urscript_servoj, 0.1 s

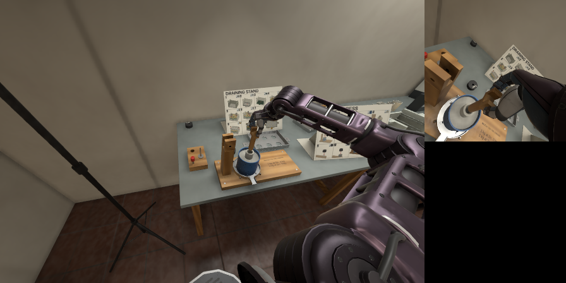R joints 97 92 -89 112 -110 68 -140, 435 -431 279, 0 0 -100, 95 -30 0, 32, tips 13 16 104, 20 60 105, 6 60 105, -9 36 47, -18 35 43. Torso joints 759. Base. Head -30 42. Camera 123 -46 637, 64 -37 -67, -50 -87 0
servoj([1.6940, 1.6108, -1.5528, 1.9514, -1.9256, 1.1945, -2.4407])
rq_move(154)
set_thumb([0.013, 0.016, 0.104])
set_index([0.020, 0.060, 0.105])
set_middle([0.006, 0.060, 0.105])
set_ring([-0.009, 0.036, 0.047])
set_little([-0.018, 0.035, 0.043])
set_torso([0.759])
set_base([0.000, 0.000, 0.0000])
set_head([-0.5250, 0.7318])

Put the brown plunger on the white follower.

servoj([1.6799, 1.6140, -1.5632, 1.9498, -1.9360, 1.1715, -2.4364])
rq_move(201)
set_thumb([0.017, 0.049, 0.092])
set_index([0.018, 0.043, 0.100])
set_middle([0.005, 0.043, 0.099])
set_ring([-0.009, 0.036, 0.046])
set_little([-0.018, 0.034, 0.043])
set_base([0.000, 0.000, 0.0001])
